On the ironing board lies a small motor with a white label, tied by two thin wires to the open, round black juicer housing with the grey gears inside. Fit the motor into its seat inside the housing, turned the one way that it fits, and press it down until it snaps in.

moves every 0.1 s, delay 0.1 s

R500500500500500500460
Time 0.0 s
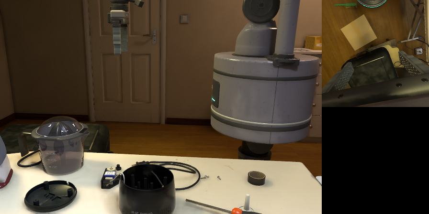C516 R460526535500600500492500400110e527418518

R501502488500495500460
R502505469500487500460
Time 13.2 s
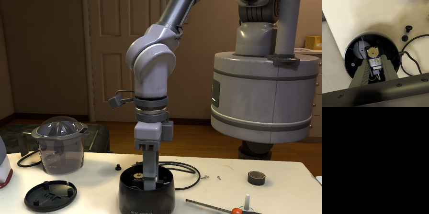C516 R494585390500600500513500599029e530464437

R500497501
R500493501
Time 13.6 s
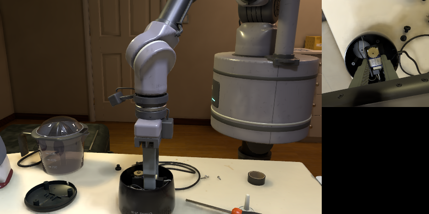C516 R494583390500600500513500599029e530462438

hold
hold
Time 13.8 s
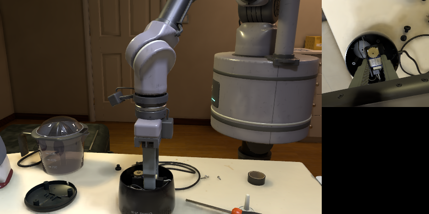C516 R494583390500600500513500599029e530462438

R500495501500500499500
R500491501500501499500
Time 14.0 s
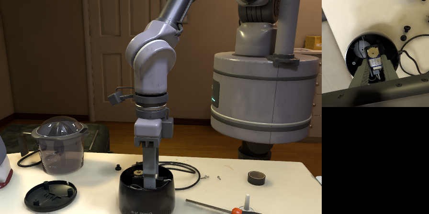C516 R494583390500600500513500599029e530462438

R499489500502504499500
R499490499505508499500
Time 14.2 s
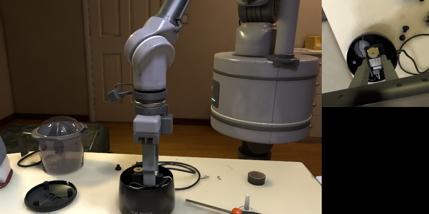C516 R494581391501600501514499599029e530461438

R499495499508511499500
R499500501510512498500
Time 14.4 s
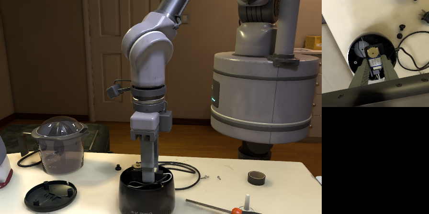C516 R494579390502600505521495598029e530461438

R499506503510511497500
R499510503508509497500
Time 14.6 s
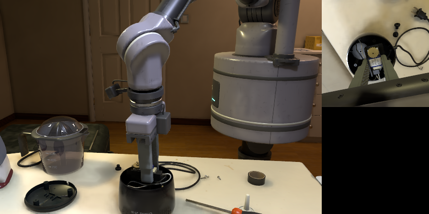C516 R493579391505599513530487595029e530467436

R499511502505505498500
R500509501502502499500
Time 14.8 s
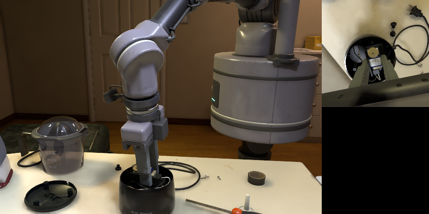C516 R493581391508598518535481592029e529474435

R500506501
R500504500500499501500
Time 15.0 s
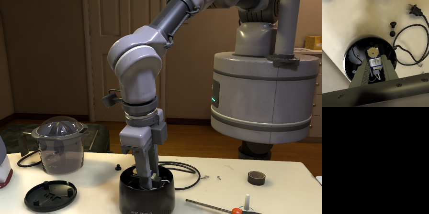C516 R493583392509598519535479591029e529478435

R500502498500493501500
R501500497499487501500
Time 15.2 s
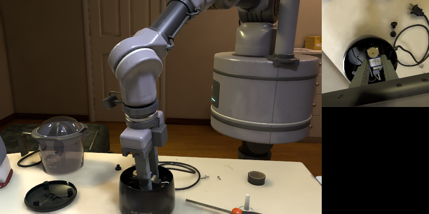C516 R493584391508598519534480592029e529479435

R502500497496485501500
R502500498495485501500
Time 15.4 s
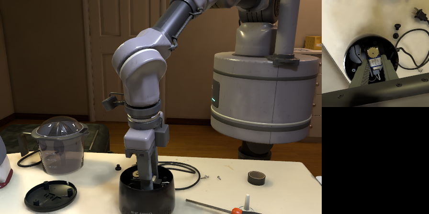C516 R493584391505598518523481595029e530478434

R501499499496491501500
R501501499499497500500
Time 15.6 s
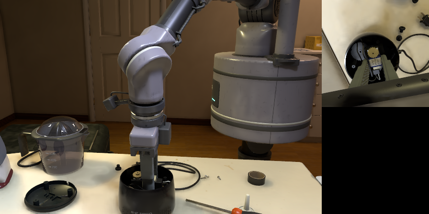C516 R494583390502599514514485598029e531473435

hold
hold
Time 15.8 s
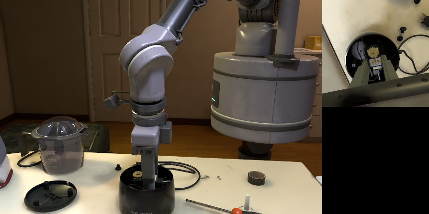C516 R494584390502599514513486598029e531472435

R500496500500503499500
R500491500500508499500
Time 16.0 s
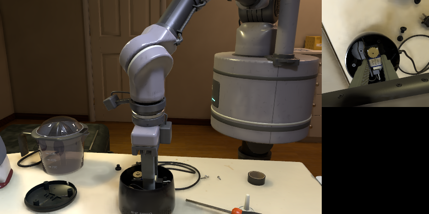C516 R494583390502599514513486598029e531472435

R500488500500516500500
R500489500501524500500
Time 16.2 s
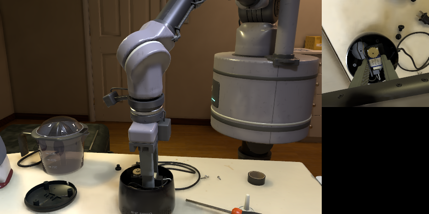C516 R494581390504599513521486597029e530471435

R500495500502529499500
R500502500502530499500
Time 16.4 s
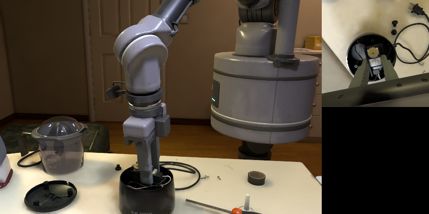C516 R494579390507599513540485590029e530470436

R500506500502529499500
R500506499501525499500
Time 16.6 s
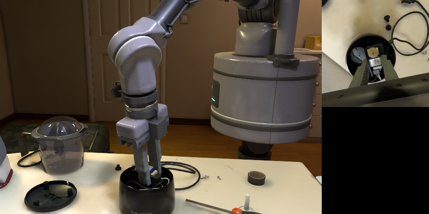C516 R494580390511599513560483579029e529472436

R500504499501517499500
R500502500500510499500
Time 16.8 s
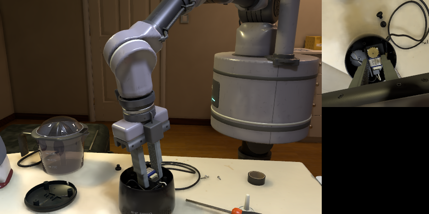C516 R494581390514598512572482567029e528475437

R500501501500504500500
hold
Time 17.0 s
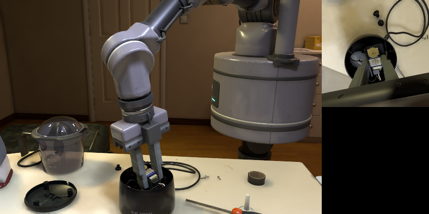C516 R494582390515598511576482563029e527476437

hold
R499499500500488506500
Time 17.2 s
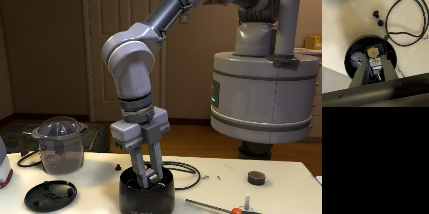C516 R494582390515598511576482563029e527476437

R499498501501476513500
R500496502502471517500
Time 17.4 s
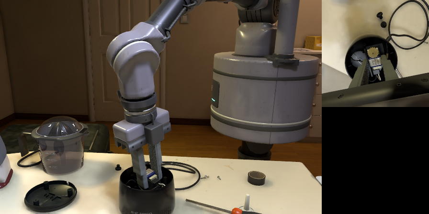C516 R493582390507599512569486571029e528474436

R500496503501469519500
R499496503501470518500
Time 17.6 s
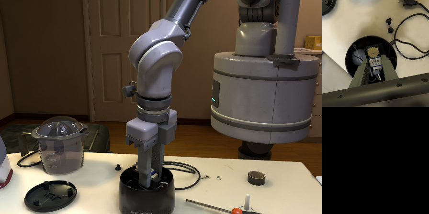C516 R493581391487598513548495588029e535463434

R499496501502474516500
R499500499501482510500
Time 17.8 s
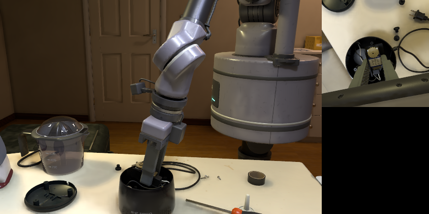C516 R493581391476597510534498594029e537460433

R500505498500490504500
R500504500500493501500
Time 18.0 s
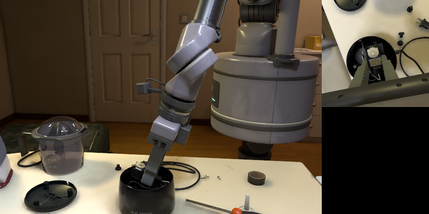C516 R493581391469595508523500597029e540458433

R500501502500493500500
R499499503500492500500
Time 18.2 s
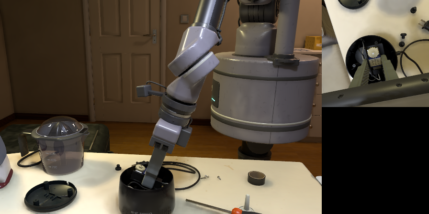C516 R493582391469595506518500598029e540458433

R499500504500490500500
R499500504500491500500
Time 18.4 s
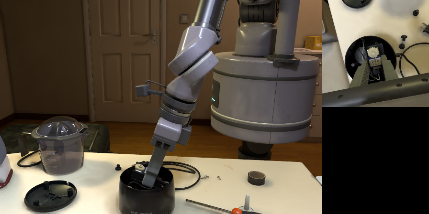C516 R492582392468595504511500599029e540457433

R500499503500493500500
R500499502500496500500
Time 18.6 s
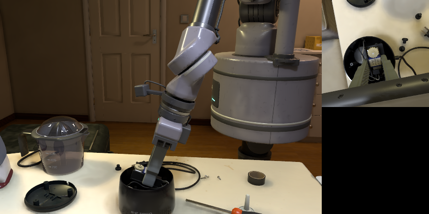C516 R492582393468595502505500600029e539455434

hold
hold
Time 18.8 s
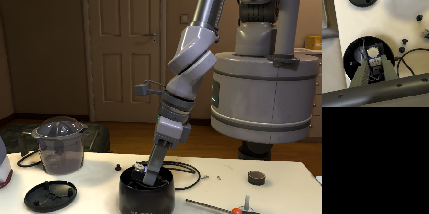C516 R492582393468595501503500600029e539455434

hold
R502499498500504499500
R503499496501507498500
